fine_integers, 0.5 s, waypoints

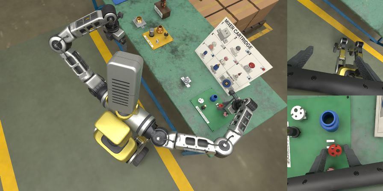R 486 -422 17, 6 35 -93, 98 -18 0, 46. L 295 275 288, 0 0 -100, 0 -100 0, 110. Base. Camera -89 -230 1048, 28 23 -93, 62 -78 -1
48617,-42227,1719,-22122,-18392,-4109,4595,29529,27543,28793,-31416,-2,-1,11000,0,0,0

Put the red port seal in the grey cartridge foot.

48618,-42228,1620,-22122,-18391,-4104,3479,29525,27542,28794,-31416,-1,-2,11000,-9,0,1
